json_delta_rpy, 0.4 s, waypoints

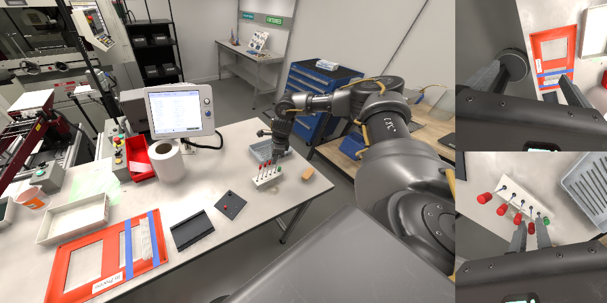R 484 -515 146, 0 -1 -100, 76 -65 0, 18. L 421 402 348, 1 -1 -100, 87 -50 1, 110. Base. Camera 121 -43 723, 62 -37 -69, -51 -86 0

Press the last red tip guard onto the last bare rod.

{"right": {"position": {"x": -0.9, "y": 13.8, "z": 31.0}}, "left": {"position": {"x": -0.2, "y": 0.2, "z": 0.1}}, "base": {"forward": -0.1, "left": -0.1, "turn_left": 0.0}}
